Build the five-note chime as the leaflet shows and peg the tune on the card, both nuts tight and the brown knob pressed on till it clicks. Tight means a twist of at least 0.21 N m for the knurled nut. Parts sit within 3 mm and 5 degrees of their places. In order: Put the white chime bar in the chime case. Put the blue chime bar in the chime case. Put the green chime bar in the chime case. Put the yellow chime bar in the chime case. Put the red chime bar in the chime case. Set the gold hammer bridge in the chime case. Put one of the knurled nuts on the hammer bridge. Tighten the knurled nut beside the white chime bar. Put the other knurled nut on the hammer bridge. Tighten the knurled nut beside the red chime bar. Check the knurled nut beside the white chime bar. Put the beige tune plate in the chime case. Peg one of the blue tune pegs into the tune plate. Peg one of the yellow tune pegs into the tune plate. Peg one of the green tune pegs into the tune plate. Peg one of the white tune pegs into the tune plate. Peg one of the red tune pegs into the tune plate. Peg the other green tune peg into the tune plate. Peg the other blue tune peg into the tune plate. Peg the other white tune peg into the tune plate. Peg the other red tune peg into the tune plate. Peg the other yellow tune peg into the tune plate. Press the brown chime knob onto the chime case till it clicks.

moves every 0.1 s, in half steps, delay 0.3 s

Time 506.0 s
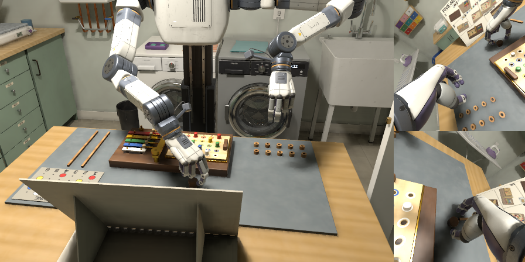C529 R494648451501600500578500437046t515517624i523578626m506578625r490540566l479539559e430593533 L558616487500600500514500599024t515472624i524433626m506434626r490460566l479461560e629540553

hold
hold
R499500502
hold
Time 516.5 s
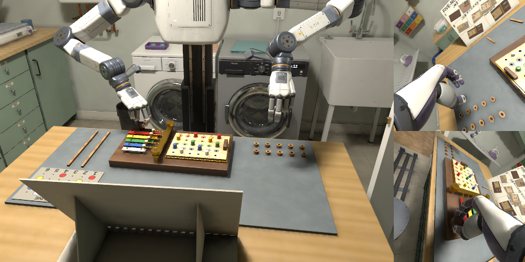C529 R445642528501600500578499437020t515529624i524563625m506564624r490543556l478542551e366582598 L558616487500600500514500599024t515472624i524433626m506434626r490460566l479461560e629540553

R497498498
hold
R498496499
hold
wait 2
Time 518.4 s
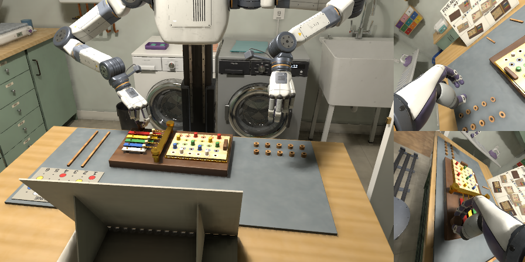C529 R445642528501600500578500437020t516529624i524564625m506565625r490543556l478542551e366582598 L558616487500600500514500599026t515474624i524432626m506433625r490460566l479461560e629540553

Rt499485500i500515500m500515500r500499502l500499501
Rt499488500i500513500m500512500r500498506l500498505
Ri500508500m500507500r500498504l500499504
Rt500499500r500498507l501499506
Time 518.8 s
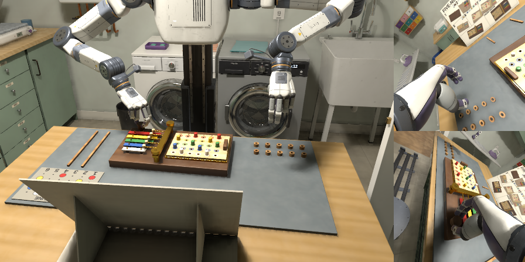C529 R444641528501600500578500437027t516525624i524567625m506568625r490543556l478542551e365582598 L558616487500600500514500599049t515485624i524421626m506421625r490460566l479461560e629540553

Rr500499505
Rl501499504
Rr500500502l500500502
R500498500
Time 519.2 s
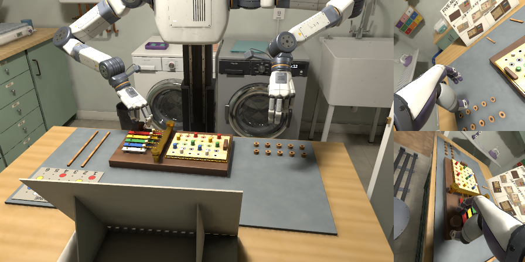C529 R444641528501600500578500437051t515514624i524580625m506579625r490541561l478540555e365582598 L558616487500600500514500599050t515486624i524420626m506421625r490460566l479461560e629540553

R500492500r500500501
R498484499
R498476499
R500470500
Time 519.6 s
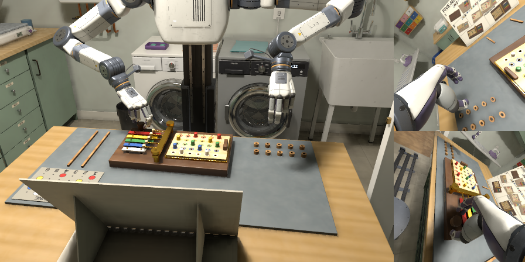C529 R444641528501600500578500437050t515514624i524580625m506579625r490540566l479539559e365582598 L558616487500600500514500599050t515486624i524420626m506421625r490460566l479461560e629540553

R502468501
R500468500
R500460500
R498450503
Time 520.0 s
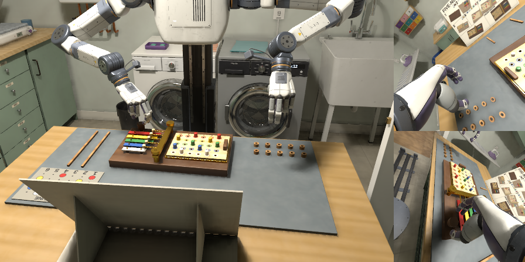C529 R444636528501600500578500437050t515514624i524580625m506579625r490540566l479539559e364580597 L558616487500600500514500599050t515486624i524420626m506421625r490460566l479461560e629540553

R491440516
R481438531
R472446547
R474464545
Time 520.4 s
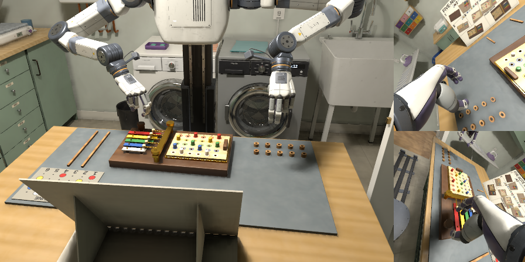C529 R444627529501600500578499437050t515514624i524580625m506579625r490540566l479539559e362576596 L558616487500600500514500599050t515486624i524420626m506421625r490460566l479461560e629540553

R484484526
R495496507
hold
hold
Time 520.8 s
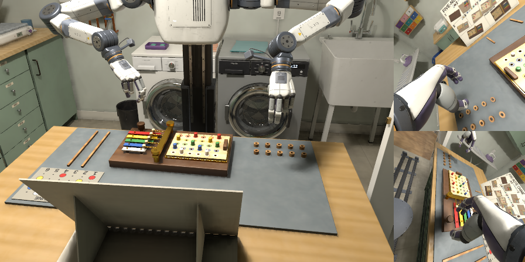C529 R439618537500600500578499437050t515514624i524579625m506579625r490540566l479539559e356559601 L558616487500600500514500599050t515486624i524420626m506421625r490460566l479461560e629540553

hold
R499494502 L499494502
R499482502e500482500 L500480500e500482500
R500464500e500466500 L500464500e502466501
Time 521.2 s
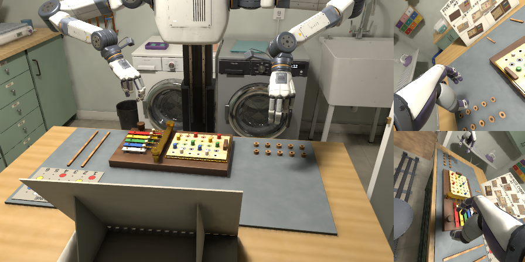C529 R439618537501600500578500437050t515514624i524579625m506579625r490540566l479539559e355557601 L558616487500600500514500599050t515486624i524420626m506421625r490460566l479461560e629540553

R500450500e500454500 L500450500e500454503
R502450501e498452499 L502450501e500456503
R502456501e500456500 L500454500e502458501
R500456500e500456500 L500456500e500456500
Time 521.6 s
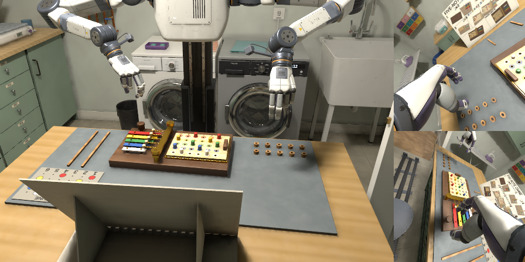C529 R439613537501600500578500437050t515514624i524579625m506579625r490540566l479539559e355553601 L558611487500600500514500599050t515486624i524420626m506421625r490460566l479461560e629537553

R498458499e500458500 L500460500e498456499
R500470500e502466501 L500470500e500462497
Re502480501 Le498474496
hold
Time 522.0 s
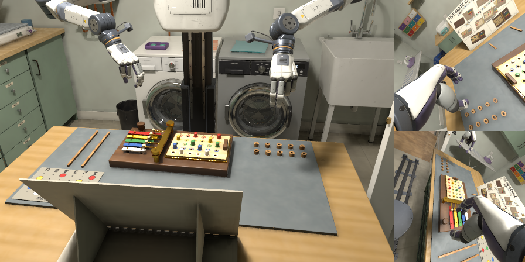C529 R439603537501600500578500437050t515514624i524579625m506579625r490540566l479539559e355544601 L558602487500600500514500599050t515486624i524420626m506421625r490460566l479461560e629528554

hold
hold
hold
hold
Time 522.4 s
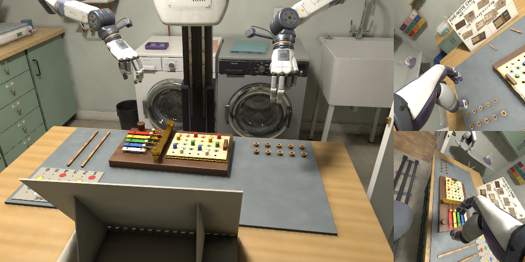C529 R439601537501600500578500437050t515514624i524579625m506579625r490540566l479539559e355539601 L558599487500600500514500599050t515486624i524420626m506421625r490460566l479461560e629522553

hold
hold
hold
hold
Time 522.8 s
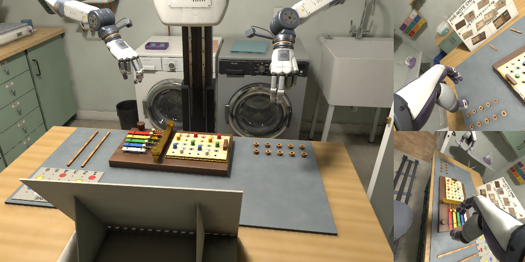C529 R439600537501600500578500437050t515514624i524579625m506579625r490540566l479539559e355539601 L558599487500600500514500599050t515486624i524420626m506421625r490460566l479461560e629522553

hold
hold
hold
hold
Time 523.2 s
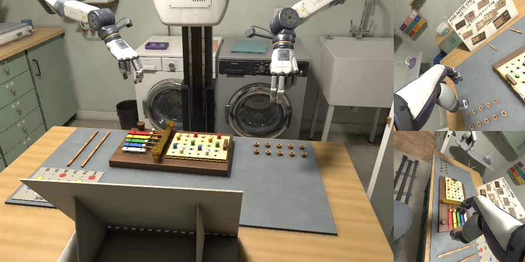C529 R439600537501600500578500437050t515514624i524579625m506579625r490540566l479539559e355539601 L558599487500600500514500599050t515486624i524420626m506421625r490460566l479461560e629522553

done
